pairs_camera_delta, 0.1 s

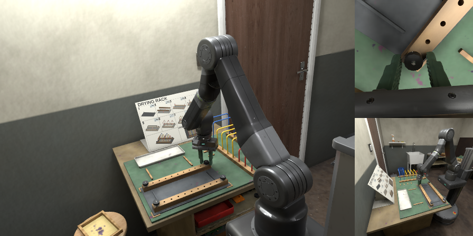R 137 207 1169, 11 92 37, -91 -6 41, 35. Base. Camera 690, -10 -92 -37

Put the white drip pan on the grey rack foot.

position x=-3 y=-21 z=-7 rotation rx=-0.1 ry=-0.2 rz=-0.1 | base forward=+0 left=+0 turn_left=+0.0
